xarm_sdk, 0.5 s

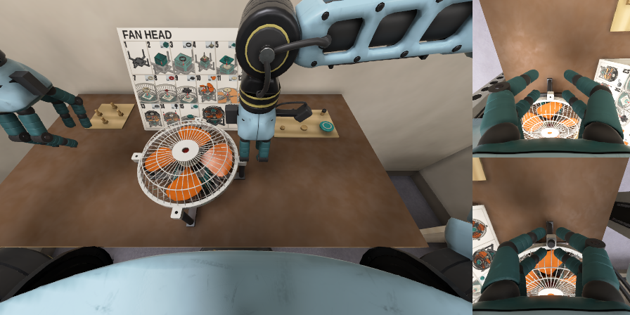R 331 -33 147, 0 0 -100, -100 1 0, 14, tips 19 -15 130, 19 15 130, -19 12 129, -19 -15 130. L 344 350 196, 0 0 -100, 100 -3 0, 36, tips 19 26 131, 19 -26 131, -19 -26 131, -19 26 131. Base. Head 0 57. Camera 122 1 444, 54 0 -84, 0 -100 0
right.set_servo_cartesian([330.7, -33.5, 146.7, 179.8, -0.1, -90.7])
right.set_gripper_position(106)
right.move_thumb(18.8, -15.5, 130.1)
right.move_index(18.6, 14.7, 130.5)
right.move_middle(-18.6, 11.7, 129.2)
right.move_ring(-18.6, -15.2, 130.3)
left.set_servo_cartesian([343.9, 350.3, 196.4, -180.0, 0.0, 88.5])
left.set_gripper_position(276)
left.move_thumb(18.6, 26.3, 131.4)
left.move_index(18.6, -26.2, 131.0)
left.move_middle(-18.6, -26.2, 131.2)
left.move_ring(-18.6, 26.0, 131.1)
base.move(0.0, 0.0, 0.0)
head.move(0.1, 57.3)

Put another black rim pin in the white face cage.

right.set_servo_cartesian([336.0, -38.3, 148.5, 179.7, -0.2, -88.9])
right.set_gripper_position(226)
right.move_thumb(18.8, -23.1, 131.1)
right.move_index(18.6, 23.0, 131.4)
right.move_middle(-18.6, 22.7, 131.6)
right.move_ring(-18.6, -23.1, 131.4)
left.set_servo_cartesian([344.4, 350.4, 196.0, -179.9, 0.0, 88.5])
left.move_index(18.6, -26.3, 131.0)
left.move_middle(-18.6, -26.1, 131.2)
left.move_ring(-18.6, 25.8, 131.5)
